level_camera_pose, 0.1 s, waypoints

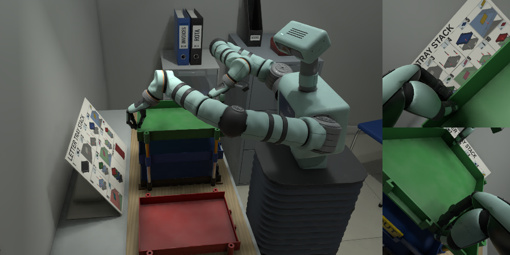R 112 639 1168, -1 100 1, -99 -1 -14, 0, tips 13 31 104, 19 41 104, 2 41 105. L -180 625 1011, -1 100 1, 99 1 14, 0, tips 13 -33 104, 18 -43 106, 4 -44 105. Base. Camera 888, 1 53 85, 100 -3 0
R528660542499600501401499486000t500500500i500500500m500500500 L455656503499600501599501514000t500500500i500500500m500500500 B500500500

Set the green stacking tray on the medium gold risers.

R528660542499600501401499486001t500499500i501502500m499502500 L455656503500600500599500513001t500503500i500496501m500498500 B500501500
